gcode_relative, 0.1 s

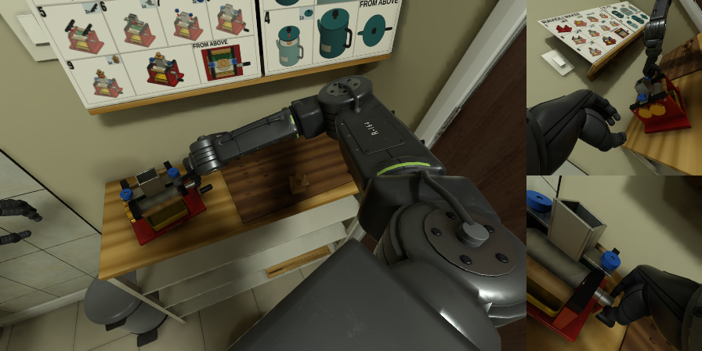R 566 -149 87, 4 8 -100, 100 -3 3, 6, tips 13 26 104, 13 52 105, 6 38 53, -8 36 47, -18 35 43. L 568 184 199, 23 -39 -89, -45 77 -45, 20, tips 12 -23 104, 18 -56 105, 3 -55 105, -10 -56 102, -23 -58 92. Base. Head -38 50. Camera 115 -47 608, 51 -40 -76, -62 -79 0

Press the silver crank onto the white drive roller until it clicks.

T1 G91 G1 X-0.5 Y1.2 Z-0.4 A0.0 B0.0 C0.0 S0.0
T2 G91 G1 X-0.1 Y-0.4 Z0.1 A0.0 B0.0 C0.0 S20.1
